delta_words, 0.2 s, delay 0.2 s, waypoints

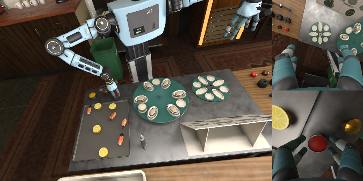R -286 787 639, 0 100 0, -54 0 84, 59, tips 19 -38 130, 19 38 131, -19 38 131, -19 -38 131. L 450 396 640, 0 100 0, -92 0 -39, 112, tips 19 66 131, 19 -66 131, -19 -66 131, -19 66 131. Base. Camera 824, -12 77 63, 99 15 0

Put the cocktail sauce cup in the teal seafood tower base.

R right 1 down 7 tipaway 0 open 1t500501500i500500500m500500500r500500500 L right 1 B500500500
